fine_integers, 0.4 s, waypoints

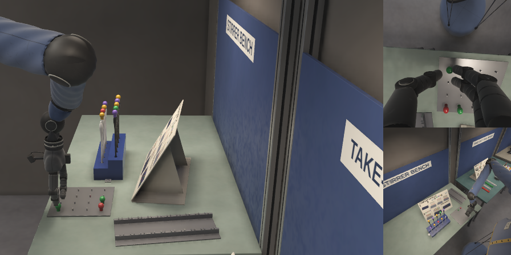R 424 -284 65, -1 0 -100, 29 96 0, 21, tips 0 -22 177, 15 21 178, -15 21 178. Base. Camera 268 -1819 866, 36 87 -34, 93 -37 3
42383,-28404,6542,-4551,-31017,42,2069,0,-2243,17672,1517,2066,17835,-1517,2085,17815,0,0,0

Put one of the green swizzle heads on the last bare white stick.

42535,-28015,3829,-4578,-31057,19,2074,0,-2231,17667,1517,2063,17825,-1517,2084,17810,5,0,-2
